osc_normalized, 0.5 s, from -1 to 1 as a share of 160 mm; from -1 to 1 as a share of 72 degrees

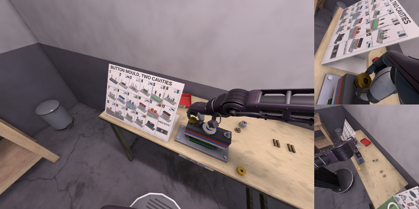R 462 18 151, -1 0 -100, 45 89 0, 16, tips 12 20 104, 12 59 105, 5 38 53, -9 36 47, -18 35 42. Base. Camera 126 33 560, 63 30 -72, 43 -90 0

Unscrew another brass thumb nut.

[0.001, 0.002, -0.013, 0.000, 0.000, 0.000, 0.46, -0.007, -0.121, 0.025, -0.015, 0.125, 0.025, 0.000, 0.000, 0.000, 0.000, 0.000, 0.000, 0.000, 0.000, 0.000, 0.000, 0.000, 0.000]
